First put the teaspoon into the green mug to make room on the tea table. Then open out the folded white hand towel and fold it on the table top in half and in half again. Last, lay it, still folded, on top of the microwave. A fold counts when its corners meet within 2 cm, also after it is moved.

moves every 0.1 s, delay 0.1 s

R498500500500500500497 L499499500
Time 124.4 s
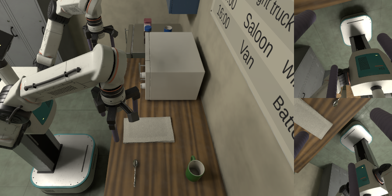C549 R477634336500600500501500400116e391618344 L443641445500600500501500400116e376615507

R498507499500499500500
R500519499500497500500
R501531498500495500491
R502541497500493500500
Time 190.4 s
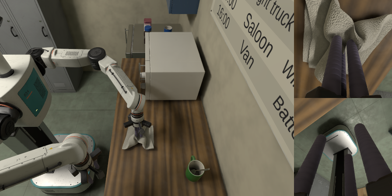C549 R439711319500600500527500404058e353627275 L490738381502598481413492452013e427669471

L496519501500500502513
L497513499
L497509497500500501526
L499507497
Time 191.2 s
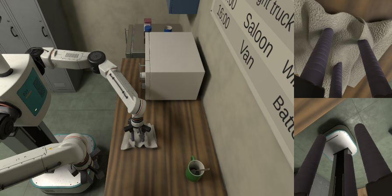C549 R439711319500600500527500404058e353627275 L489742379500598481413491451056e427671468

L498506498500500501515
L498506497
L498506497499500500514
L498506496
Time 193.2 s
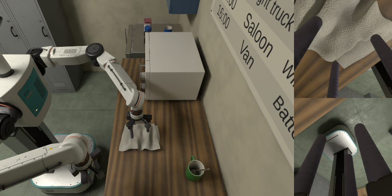C549 R439711319500600500527500404058e353627275 L489730388503599490448494415091e427658473

L500498519503484502500
L499499519503484502500
L500499519503484501496
L499498519503484501500e500496503
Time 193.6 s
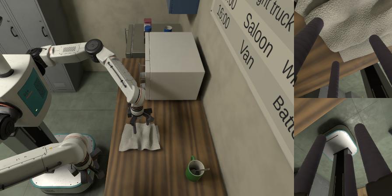C549 R439711319500600500527500404058e353627275 L489730397502600496471496404086e426653476

L499498519503484502500e500498502
L499499517503485502500e499497501
L499499514503488501500e500499499
L499499508502493500500e500500498
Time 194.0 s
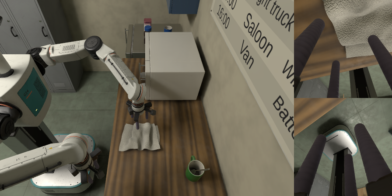C549 R439711319500600500527500404058e353627275 L489730404501600501494501400086e426651478

L499499503
hold
hold
R512500504500499500500 L491500497499506500500
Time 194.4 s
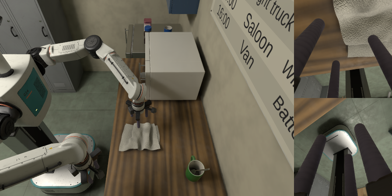C549 R439711319500600500527500404058e353627275 L490730405501600502498502400086e425651478

R527501508500497500500 L482501492499512501503
R536502511500496500500e540484522 L480501490500513501500
R542502512500496500500 L480501489500513501504
R546502513500495500500 L479501488499514500500
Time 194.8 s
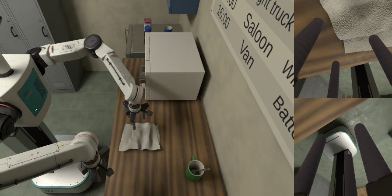C549 R452712323499600500531500405058e368621283 L483731401500600501482501402091e425650479

R548503514500495499500 L477501488499515500503e501504500
R549503515500495499500 L476501488499515501500e502508499
R550502516500495499503 L476501488499515501500
R550503516500495498500 L477501488500515501500
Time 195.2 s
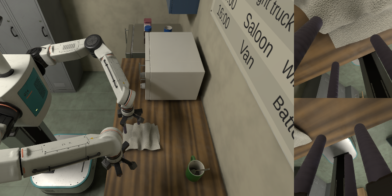C549 R473713329498600500538500408058e388621296 L473732395499600500460500408094e425651480

R550503517500495498506 L477501488500515501504
R548504521500494498500 L478501489499514501500
R545506527500494498505 L482501491499511501500e502508496
R540508533500494497500 L488500495500507500500e502509496
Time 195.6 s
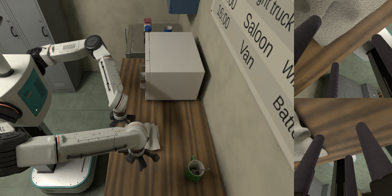C549 R495716337499600500546500411068e406627312 L464733390498600500441499420098e426652479

R535509539500494496508 L494500499500503500500e501504497
R528510544500494496500
R522511547501495496509
R518512548501495496500
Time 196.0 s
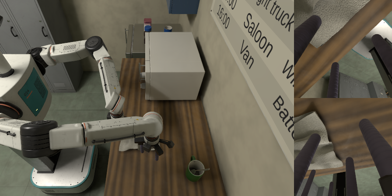C549 R510721355503600500554499416082e417635327 L462733389498600500437499422098e426653479

R516512549500495495508
R515512550500495495500
R515512549500494496504
R512510542500495496500
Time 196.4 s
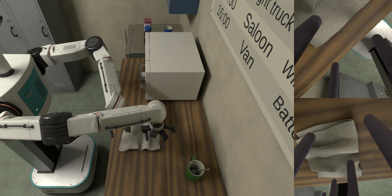C549 R518727376508600501560496420097e423642341 L462733389498600500437499422098e426653478

R508508531500497497500
R504511517501498498500 L499504500
R500519506 L499512500
R499523500 L499518500
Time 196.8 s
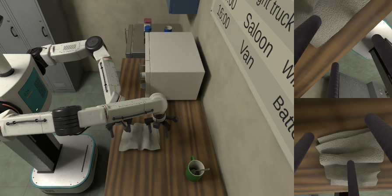C549 R521733388511599502563494423098e426647347 L462735389498600500437499422098e426654478

R499524499 L499520500e502516499
R499519500 L499518500e502515498
R498515501 L499514501e502513497
R502507500500502498500 L493508500500498500500
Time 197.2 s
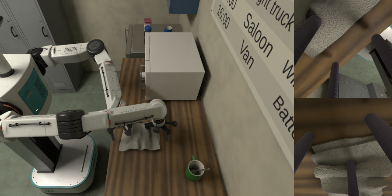C549 R521743388511599502563495423098e427652347 L462743389498600500437499422098e427659478

R506502498500505496500 L487502499500496500500
R510502496500506494500 L483502498500495500500
R511501495500506494500 L483502497500495501500
R511501495500507494500 L482502497500495501500
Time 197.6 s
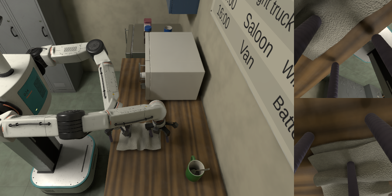C549 R524743387517599502557491419098e427652347 L457744388499600500442499418098e426656478

R512501495500507494500 L481501497500495501500e500500500
R511501495500506494500 L482501498500495501500
R510501496500506494500 L483501498500495501500
R507496497500504496500 L487496498500496501500
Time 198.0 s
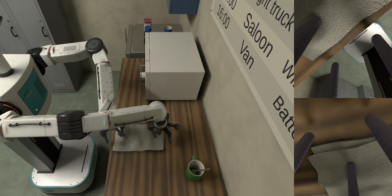C549 R529742385525597500548488413098e427652347 L450744386499600500448500414098e426654478

R503489498 L493488499
R501481499e498491504 L498479500e498493502
R499473500 L499474501e498491503
R498474501 L498476501e498491502
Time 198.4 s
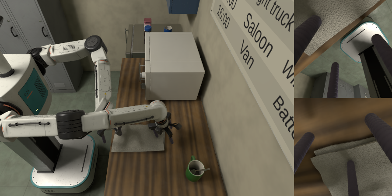C549 R531737384527596500546487412098e426647347 L448738386498600500451499413098e425649479

R497481501 L498482501
R498490500 L499490501
hold
hold
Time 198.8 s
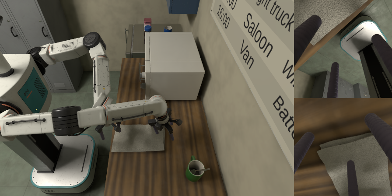C549 R531730384527596499546487412098e425645347 L448731386498600500451499413098e424647479

hold
R497503503 L512503501
R495507505500499500500 L525508501e504516494
R494512507500498501500 L534512501e505522491
